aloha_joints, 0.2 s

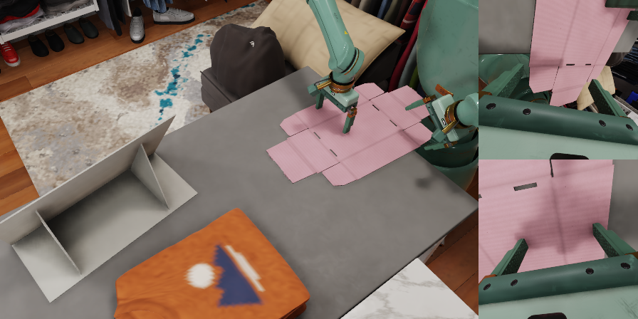R joints 103 33 -113 105 -117 79 52, 481 -124 15, 0 0 -100, -2 -100 0, 110. L joints 80 50 -89 136 91 -65 99, 353 75 65, -2 -57 -82, -4 -82 57, 110. Torso joints 255. Base. Camera 1216 447 925, -36 -51 -78, -82 57 0
[1.399, 0.875, -1.554, 2.367, 1.592, -1.129, 1.728, 1.00, 1.802, 0.568, -1.977, 1.839, -2.046, 1.386, 0.909, 1.00, 0.255, 0.000, 0.000, 0.000]

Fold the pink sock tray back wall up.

[1.354, 0.853, -1.570, 2.341, 1.552, -1.111, 1.679, 1.00, 1.800, 0.570, -1.976, 1.839, -2.045, 1.383, 0.909, 1.00, 0.255, 0.000, 0.000, 0.000]
